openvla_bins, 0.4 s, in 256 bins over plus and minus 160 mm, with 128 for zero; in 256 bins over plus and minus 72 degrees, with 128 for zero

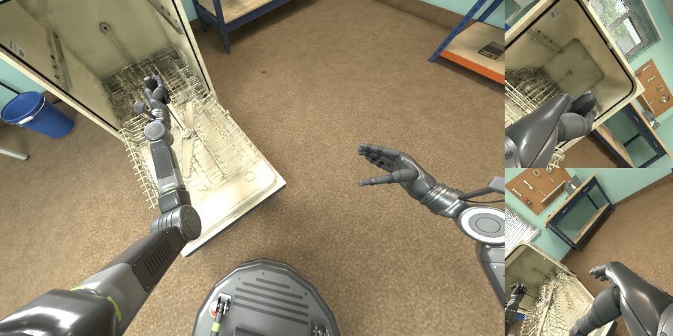R 293 -11 441, -90 -12 42, 33 -81 49, 96, tips 15 -12 123, 21 106 124, 4 106 125, -13 107 122, -28 104 102. L -304 -318 610, 48 -84 26, 88 43 -21, 0, tips 37 -76 94, 20 -40 67, 5 -37 65, -11 -40 63, -27 -32 57. Camera 801, -11 -41 -91

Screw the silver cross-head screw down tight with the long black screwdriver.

128 128 128 128 128 128 255 128 128 128 128 128 128 128 128 128 128 128 128 128 128 128 128 127 127 128 128 128 0 128 128 128 128 128 128 128 128 128 128 128 128 128 128 128
